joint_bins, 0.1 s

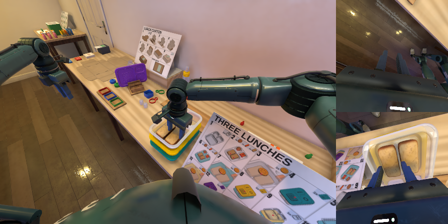R joints 89 12 -102 91 89 -78 -64, 432 8 145, 0 0 -100, 60 80 0, 50. L joints 86 56 -80 50 84 -94 -24, 536 525 220, 0 1 -100, -31 -95 0, 25. Torso joints 447. Base. Head 6 45. Camera 111 8 578, 71 7 -70, 10 -100 0

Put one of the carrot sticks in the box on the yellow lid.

130 129 129 129 129 126 128 117 128 128 128 128 128 128 128 59 128 128 128 128 128 128
